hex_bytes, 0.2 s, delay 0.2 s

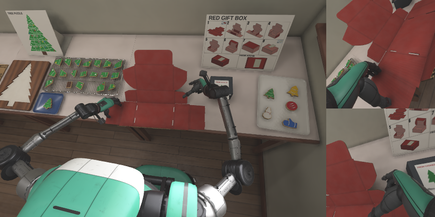R 30 840 446, -78 62 3, 34 39 86, 70, tips 15 -12 123, 15 101 125, 6 44 75, -10 40 66, -21 39 60. L -411 947 388, 0 100 1, -61 1 -79, 79, tips 15 0 124, 21 -95 125, 4 -94 125, -12 -95 122, -27 -94 107. Base. Camera 1764, -11 92 38, 99 12 0

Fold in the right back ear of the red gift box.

75C7DA87F85C68E82C44C80080080080080080080080080080080080080080080080080080080080080008D800800800800800800800800800800800800800800800800800800
